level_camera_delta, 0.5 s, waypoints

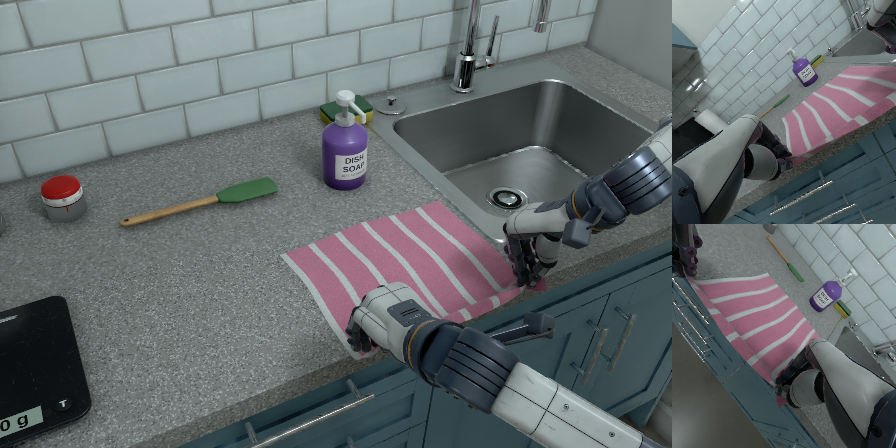R 264 606 627, 4 100 -4, -72 6 69, 0, tips 13 38 124, 17 49 125, 4 48 125, -13 47 121, -28 50 109. L 66 601 511, -17 93 33, 42 37 -83, 0, tips 13 -41 125, 17 -52 126, 4 -49 126, -13 -47 121, -28 -49 110. Camera 659, 0 63 77, 100 -1 0

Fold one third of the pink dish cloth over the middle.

R468500562492504492500t505523490i502486494m500496497r500500500l500500500 L461497581475500487500t505475489i502515494m501507496l500500500
